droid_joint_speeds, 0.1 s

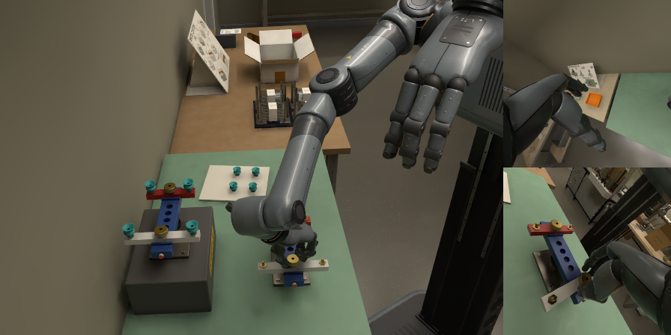R joints 69 11 -69 39 95 -107 -142, 556 -64 113, -1 1 -100, -100 -6 1, 28, tips 17 24 123, 26 69 124, 6 69 124, -13 40 66. L joints 112 79 -77 90 -93 90 -129, 573 218 588, 0 0 -100, -95 -31 0, 96, tips 17 13 122, 29 -106 123, 6 -107 125, -18 -107 121. Torso joints 814. Base. Camera 982 519 875, -40 -71 -58, -85 52 -4

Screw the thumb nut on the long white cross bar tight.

[0.01, 0.00, 0.03, -0.02, 0.02, 0.00, 0.05, 0.75, 0.000, 0.000, 0.000, -0.001, -0.014, 0.000, 0.000, -0.017, 0.000, 0.000, 0.000, 0.000, -0.01, 0.02, 0.00, 0.00, 0.00, -0.01, -0.01, 0.00, 0.000, 0.000, 0.000, 0.000, 0.000, 0.000, 0.000, 0.000, 0.000, 0.000, 0.000, 0.000, 0.000, 0.000, 0.000, 0.00]
